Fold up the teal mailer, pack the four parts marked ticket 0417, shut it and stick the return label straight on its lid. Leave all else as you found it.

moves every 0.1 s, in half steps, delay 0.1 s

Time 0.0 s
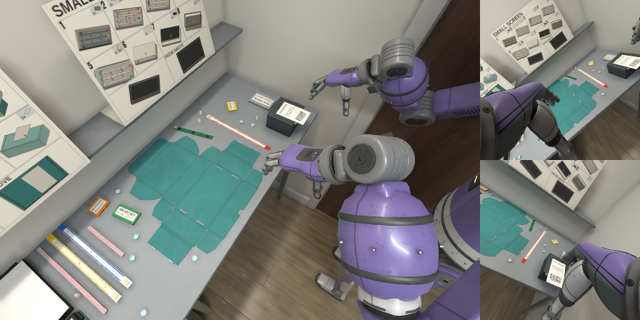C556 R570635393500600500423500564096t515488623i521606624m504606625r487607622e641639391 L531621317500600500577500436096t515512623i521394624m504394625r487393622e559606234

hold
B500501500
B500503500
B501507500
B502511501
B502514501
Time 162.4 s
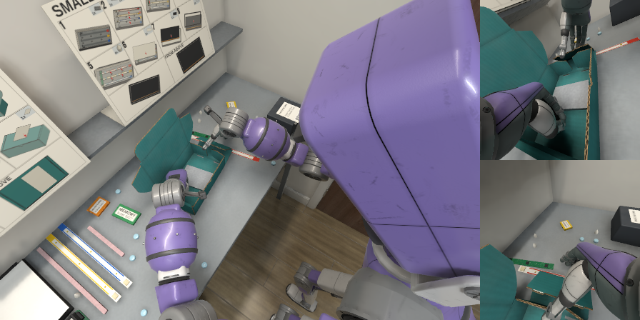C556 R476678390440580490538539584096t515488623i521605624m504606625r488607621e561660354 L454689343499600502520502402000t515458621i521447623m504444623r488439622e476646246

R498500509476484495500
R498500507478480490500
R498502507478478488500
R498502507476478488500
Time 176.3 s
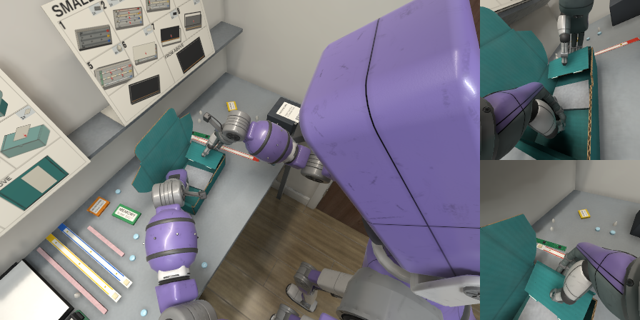C556 R471678377442579482520536591033t515523625i521571625m504571625r487571622e561663351 L454689343499600502520502402000t515458621i521447623m504443623r488439622e476646246

R490514495526516490500
R493516496522514490500
R493516498520512490500i499498500
R493520498519514488500
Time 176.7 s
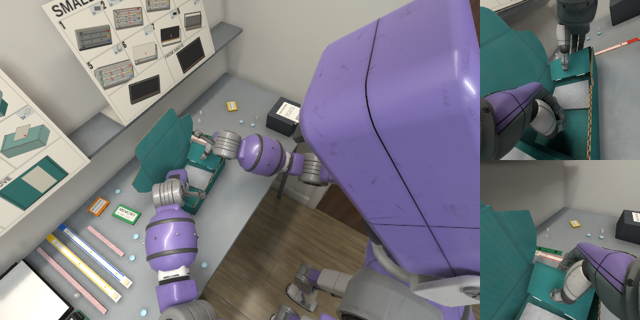C556 R470681377447585504532516593033t515523625i521571625m504571625r487571622e557663348 L454689343499600502520502402000t515458621i521447623m504443623r488439622e476646246

R491524498519514486500m500499500
R491524498517512487500
R494516502510508493500t499500499
Ri501499500
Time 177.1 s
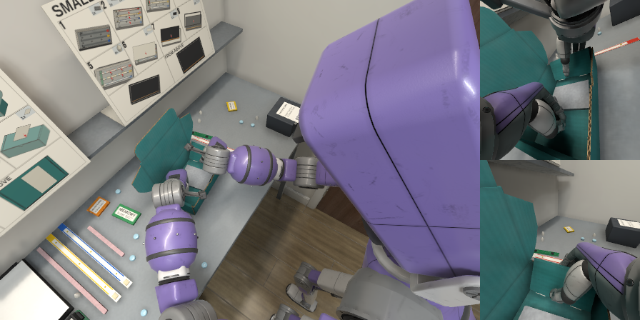C556 R469685376455587520542501591032t515523625i520570626m504570625r487571622e552662345 L454689343499600502520502402000t515458621i521447623m504443623r488439622e476646246

R499504502
hold
Rt500499500m500497500r500496500
R499506504m500495500r500495500
R500508508m500492500r500495500
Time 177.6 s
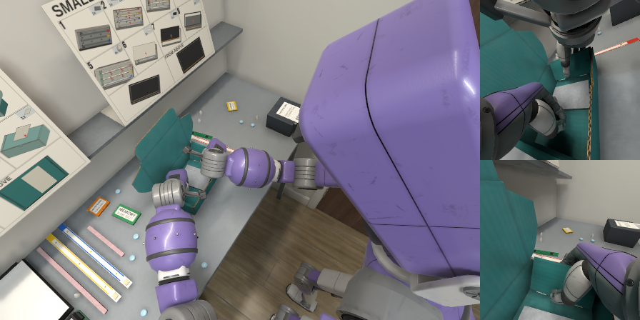C556 R469685377456587520542500591032t515522624i521569626m504568625r487568622e552662345 L454689343499600502520502402000t515458621i521447623m504443623r488439622e476646246

R503508510t500507499i500495499m500500499r500496500e507496510
R503508510t501520496i499489497m500499499r500497500e507496510
R501506510t502527492i499485495m500497497e504500505
R500506508t502519494i499491497m500496498
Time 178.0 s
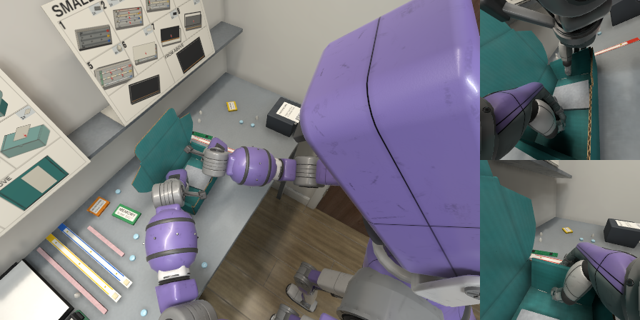C556 R470686378456587520542501591015t515533622i521561623m504565624r487564622e553662346 L454689343499600502520502402000t515458621i521447623m504443623r488439622e476646246

Rt501509497i500496499m500498499
Rt501510497i500494498
Rt501513496i500492498m500499500
Rt502516494i500491497
Rt502518493m500498499
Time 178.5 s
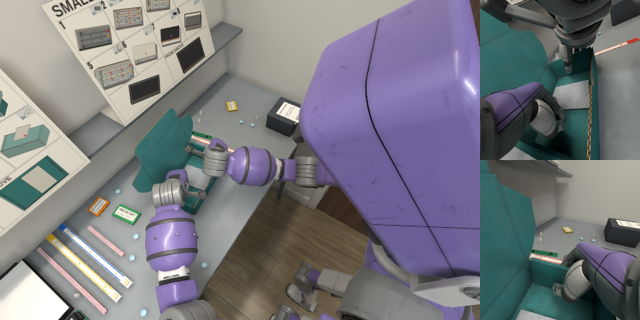C556 R470686378455587520542501591012t516534622i521560623m504562623r487564622e554662346 L454689343499600502520502402000t515458621i521447623m504443623r488439622e476646246

Rt502522492i500486496m500494499r500498500
Rr500495500
Ri499485495m500494499r500494500
R499502504t502518493i498484494m500494499r500494500
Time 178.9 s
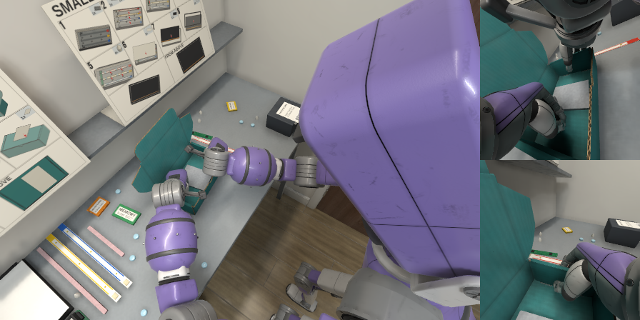C556 R470686378456587520542500591005t516539621i522558624m504559623r487560622e554662346 L454689343499600502520502402000t515458621i521447623m504443623r488439622e476646246

Rt502519492m501493498
Rt502521491r501495498
Rt503522491i500484494m501494498r501494498
hold
R498510501
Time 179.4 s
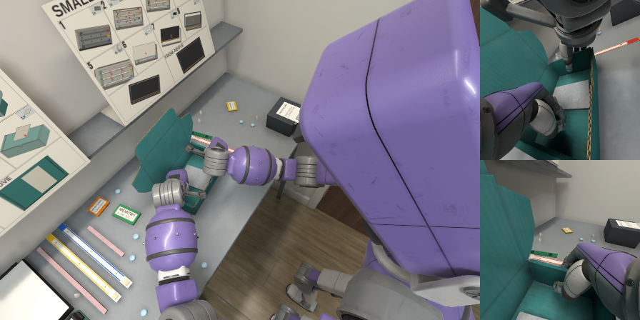C556 R470686379456587520542500591004t515538622i519556624m505557623r487557622e554662346 L454689343499600502520502402000t515458621i521447623m504443623r488439622e476646246

R496514501
R496514501499500498500
R496512501t502517494i500489496m500496499r500497499
R496508501t500505499i500497499m500499500r500499500
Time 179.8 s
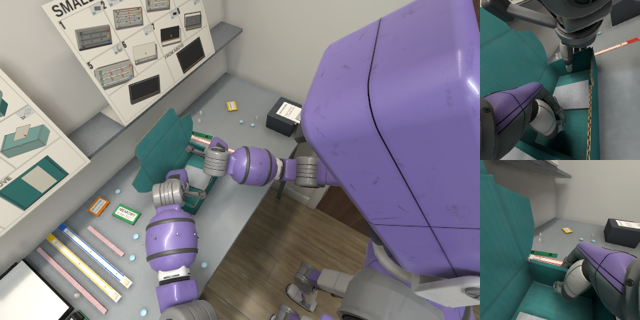C556 R470686379456587521542500591004t515538622i520556624m505557623r487557622e554662346 L454689343499600502520502402000t515458621i521447623m504443623r488439622e476646246

R496504501t500499500i500501500m500501500r500501500
R496504501t500499500i500501500m500501500r500502500
R496502501t500498500i500502500m500502500r500502500
R499494502t500498500i500502500m500503500r500503500
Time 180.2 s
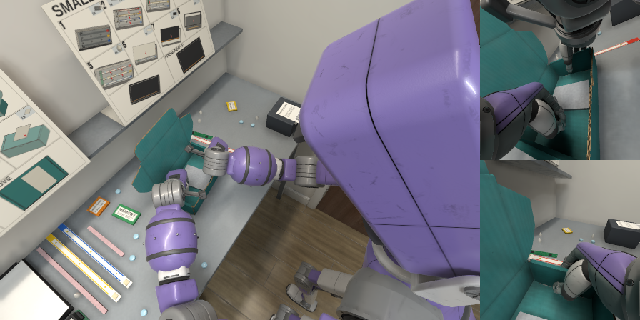C556 R470686379456587521542500591008t515536623i520558625m505558624r487559622e554662346 L454689343499600502520502402000t515458621i521447623m504443623r488439622e476646246

R499488502t500493500i500508500m500507500r500508500
R499484502t500491501i501510500m500508501r501508499
R499484502500498500500t500492501m500507501r500509499
R499484502501494498500t500495501
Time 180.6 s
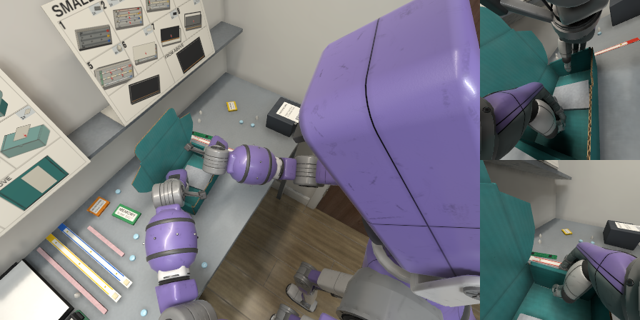C556 R470683379456587520542500591023t515528623i520566625m505566624r488566622e553661347 L454689343499600502520502402000t515458621i521447623m504443623r488439622e476646246

R499484502503488495500i501501501m499502501r500503500
R499482504503470489500
R498482507505454482500t500496500i500503500m500504500r500503500
R498484507505446480500t500491501i500509500m500509500r500508500e530482548
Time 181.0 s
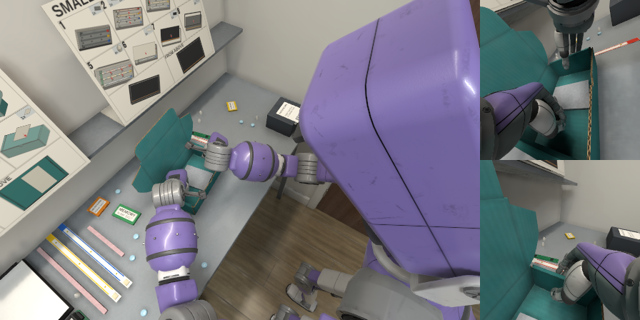C556 R471679379458590516527496596029t515525624i521569626m504569626r488570622e556660352 L454689343499600502520502402000t515458621i521447623m504443623r488439622e476646246

R497484505505446482500t500486501i500514500m500514500r500512500
R499484502505446482500t500488500r500511500
R497484503507444479500
R497482505507444479500
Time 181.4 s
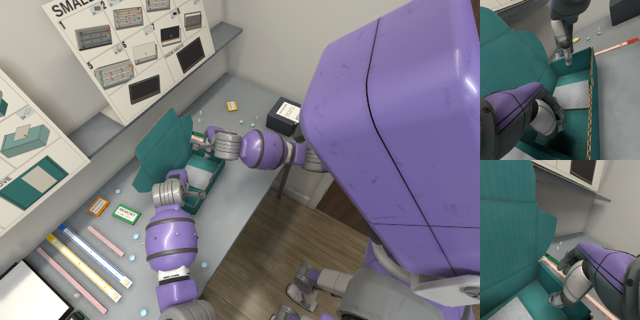C556 R471675379468595505486490599055t515512625i521582626m504582625r488582622e562656361 L454689343499600502520502402000t515458621i521447623m504443623r488439622e476646246

R497482505505446480500
R497484503505446480500e515466537
R495482504505446482500
R497484503505446480500
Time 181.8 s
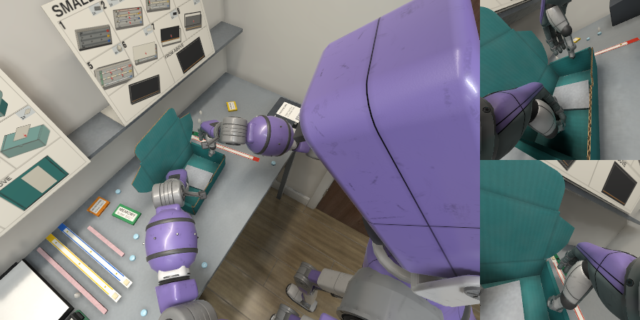C556 R471671379482598499447491584058t515510624i521583626m504583625r487584622e565649368 L454689343499600502520502402000t515458621i521447623m504443623r488439622e476646246

R497484503507446479500
R494484502507446481500
R492486500505450482500
R494492502501470489500
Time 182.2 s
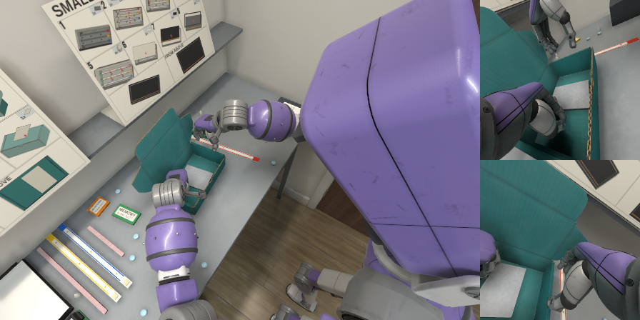C556 R471668379496600500418497557058t515510624i521583626m504583625r487584622e564642373 L454689343499600502520502402000t515458621i521447623m504443623r488439622e476646246

hold
hold
R497504503500500500500
hold
hold
